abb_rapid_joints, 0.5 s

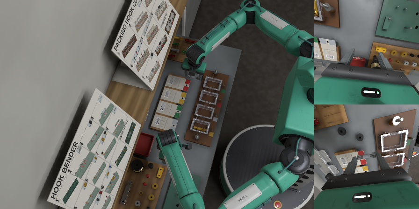R joints 70 39 -78 104 75 -92 -27, 567 -167 80, 0 0 -100, -100 1 0, 61. L joints 84 54 -91 107 -95 85 -127, 561 281 118, 0 0 -100, -1 100 0, 74. Torso joints 598. Base. Camera 387 742 1755, 17 -38 -91, -95 -31 -4
T_ROB_R: MoveAbsJ [70.1,39.1,-78.3,103.5,74.6,-92.4,-27.0], vmax, fine, tool0;
T_ROB_R: g_MoveTo 61.5;
T_ROB_L: MoveAbsJ [83.8,54.3,-90.6,106.9,-95.2,85.4,-126.5], vmax, fine, tool0;
T_ROB_L: g_MoveTo 73.9;
Set_torso [598.1];
Set_base [0.0,0.0,0.0];

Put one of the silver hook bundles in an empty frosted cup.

T_ROB_R: MoveAbsJ [68.5,28.8,-79.9,110.0,71.9,-95.7,-11.6], vmax, fine, tool0;
T_ROB_R: g_MoveTo 58.6;
Set_base [0.0,-0.1,0.0];
